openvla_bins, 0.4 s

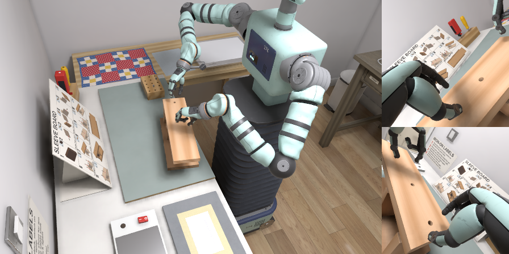R -67 -145 1321, -8 89 45, -65 30 -70, 22, tips 13 15 104, 13 63 105, 5 36 62. L -30 -19 1185, -30 54 79, 95 26 18, 22, tips 13 -15 104, 13 -63 105, 5 -36 62. Base. Camera 1867, 5 -71 -70

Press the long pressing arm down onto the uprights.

126 131 125 126 97 119 70 128 128 128 128 128 128 128 128 128 120 107 149 122 126 144 70 128 128 128 128 128 128 128 128 128 128 128 128
